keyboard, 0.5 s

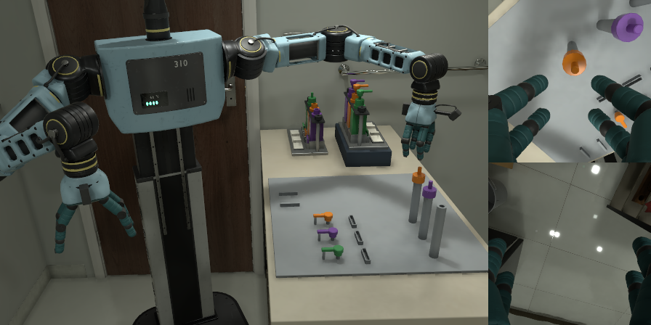R -306 472 714, 0 100 0, 94 0 34, 112, tips 19 -66 131, 19 66 131, -19 66 131, -19 -66 131. L 439 495 1091, -1 100 0, -59 -1 -81, 38, tips 19 27 131, 19 -28 131, -19 -28 131, -19 27 131. Base. Camera 720, -2 43 90, 100 4 0

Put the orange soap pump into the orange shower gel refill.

L> d5 f26 s8 q2 x1
